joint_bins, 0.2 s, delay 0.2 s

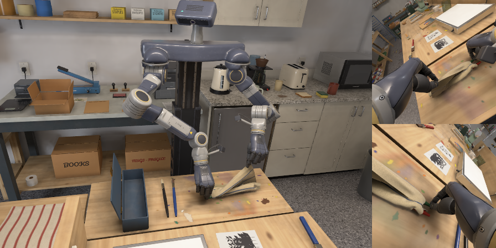R joints 17 80 -124 88 34 -55 101, 513 -41 21, 0 0 -100, 100 5 0, 0, tips 13 45 125, 16 54 126, 7 44 67, -10 41 60, -22 40 54. L joints 68 45 -88 114 37 -69 36, 466 154 129, 0 -22 -97, -99 12 -3, 0, tips 12 -41 124, 17 -51 126, 6 -45 63, -10 -43 56, -22 -42 51. Torso joints 665. Base. Camera 1336 -342 777, -87 21 -44, 21 98 5

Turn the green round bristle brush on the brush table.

128 129 128 129 129 128 128 0 128 128 128 128 128 128 128 128 128 128 128 128 128 128 128 104 134 135 135 115 100 161 0 128 128 128 128 128 128 128 128 128 128 128 128 128 128 128 127 128 128 128
